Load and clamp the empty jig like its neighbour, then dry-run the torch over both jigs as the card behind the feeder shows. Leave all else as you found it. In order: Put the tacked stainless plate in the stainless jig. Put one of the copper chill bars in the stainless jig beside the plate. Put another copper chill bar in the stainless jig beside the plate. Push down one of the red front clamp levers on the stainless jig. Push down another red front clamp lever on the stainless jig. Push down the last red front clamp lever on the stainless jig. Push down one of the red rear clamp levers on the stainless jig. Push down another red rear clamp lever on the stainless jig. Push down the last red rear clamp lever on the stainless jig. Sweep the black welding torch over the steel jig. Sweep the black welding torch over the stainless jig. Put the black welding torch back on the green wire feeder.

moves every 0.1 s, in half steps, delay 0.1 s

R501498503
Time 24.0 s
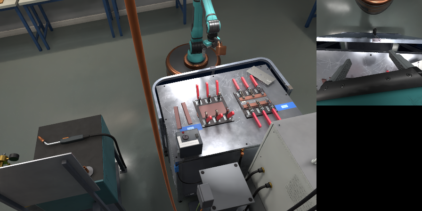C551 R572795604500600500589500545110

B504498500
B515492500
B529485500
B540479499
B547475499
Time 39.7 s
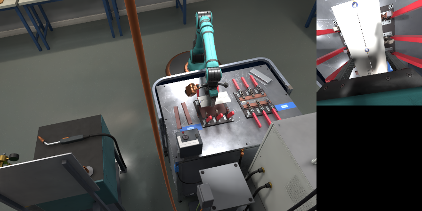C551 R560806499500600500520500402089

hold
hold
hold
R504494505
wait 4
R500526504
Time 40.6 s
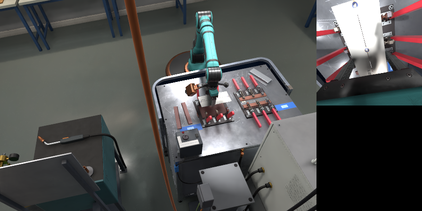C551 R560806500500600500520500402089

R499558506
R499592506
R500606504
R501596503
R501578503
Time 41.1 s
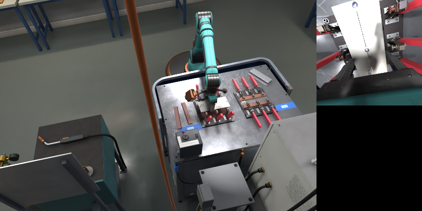C551 R560822500500600500520500402089

R501552503
R501536503
R501518503
R501508503500500500510
R501500503500500500508
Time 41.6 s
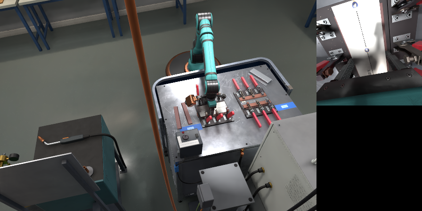C551 R560832500500600500520500402089

hold
hold
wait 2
R501466503
R501430503
R501390503
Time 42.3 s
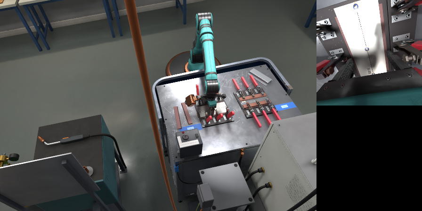C551 R560830500500600500520500402097

R499372502500498500500
R492384503500490500500
R482408504500480500500
R470446505500466500500
R461474505500458500500
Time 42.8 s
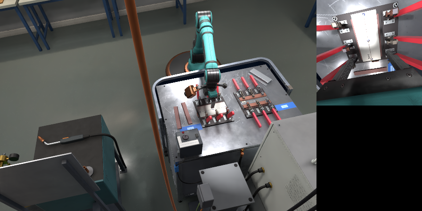C551 R558808500500600500527500404097

R459494506500454500500
R459502506500454500500
R456506507500452500500
R453510507500452500495
R452514507500452500500
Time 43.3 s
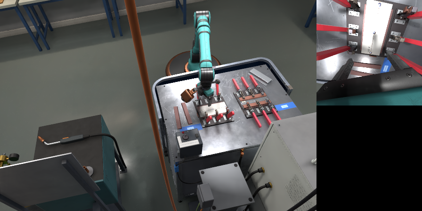C551 R549807501500600500558500419097

R456514507500454500493
R461514505498454499500
R464516504497452501493
R463516506497452501500
R463518506499452502493
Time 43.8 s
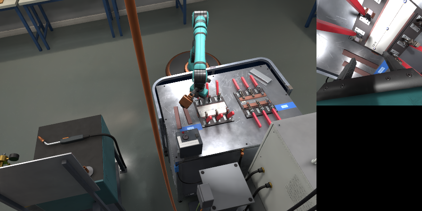C551 R539812502500600500585500448079

R462518508500454500500
R459520506500454500494
R459522506500454500500
R459522506500452500493
R459522506500452500500
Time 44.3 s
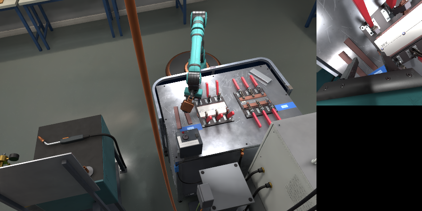C551 R531816503500600500597500477059

R459520506500452500493
R459520506500454500500
R463518506500456500500
R468514506500464500500
R477510506498474499500
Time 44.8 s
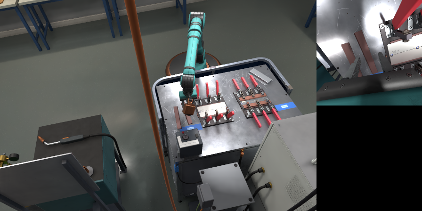C551 R522821503500600501599500512052

R487504504498486499500
R496500503499494502497
R499496502499498502500
hold
hold
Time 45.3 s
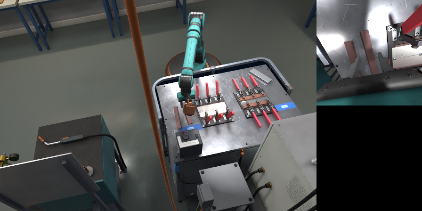C551 R520822504500600500598500521049

hold
hold
R502522501
R502544501
R500560500
R500556500
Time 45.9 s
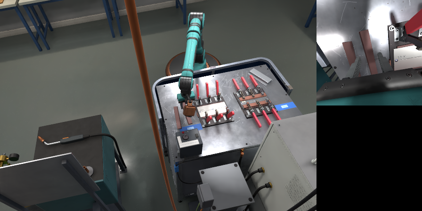C551 R520827504500600500598500521049

R501546503
R501536503
R501520503
R501508503
hold
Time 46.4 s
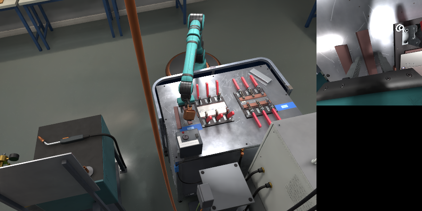C551 R520836504500600500598500521049

R501500503500500500500
R502500501500500500460
R502500501500500500460
R502500501500500500463
hold
hold
R499500502
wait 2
R504468502
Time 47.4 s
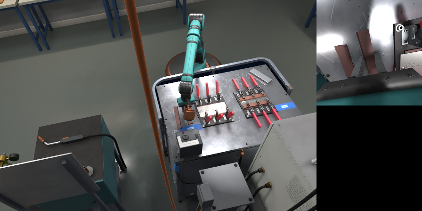C551 R520836504500600500598500521029

R509438500500504500500
R523408498500516500500
R537396499498530499500
R547398495498540499500
R553406493500546500500
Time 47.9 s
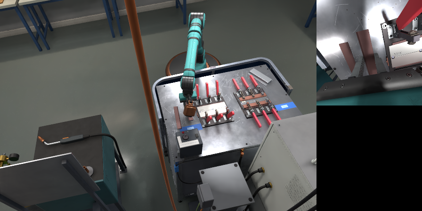C551 R524822503500600500599500510029

R556420493500546500500
R557438494500546500500
R555454494499544502500
R552466495499544502500
R550476494500544500500
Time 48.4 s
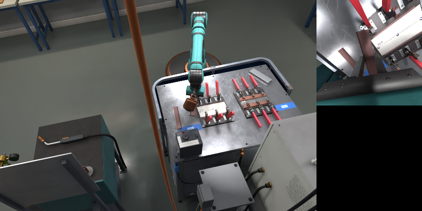C551 R536809501500600501597500476029

R550484494498544499500
R552488495498544499500
R555490494497544501500
R554490496499544502500
R555492494500544500500
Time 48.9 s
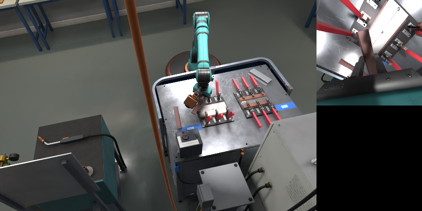C551 R546806499500600500583500445029

R555492494500544500500
R553492493500544500500
R555492494500544500500
R553492493500544500500
R552494495500546500500
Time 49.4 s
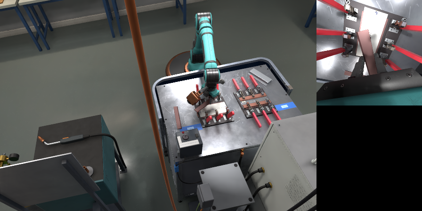C551 R558806497500600500560500420029

R550494494499546502500
R545494496499544502500
R542494497500542500500
R542494497500536500500
R542494497500528500500
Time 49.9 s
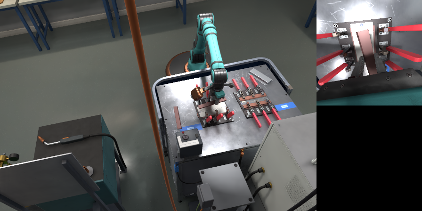C551 R568806496500600500530500405029

R530494498500516500500
R518494500500508500500
hold
hold
hold
R499524502
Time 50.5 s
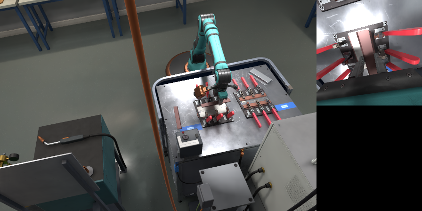C551 R573806495500600501520501402029

R500556500
R500590500
R500602500
R499592502
R500572504
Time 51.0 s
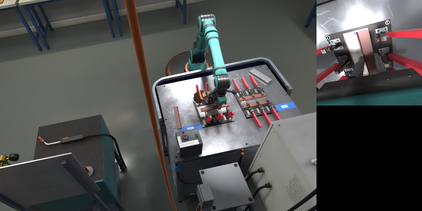C551 R573819494500600501521501402029

R500550504
R501534503
R501518503
R501508503499502502510
R501500503497502501508
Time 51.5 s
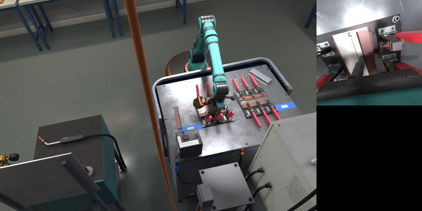C551 R573832494500600501520501402029

hold
R499498502500500500500
hold
hold
hold
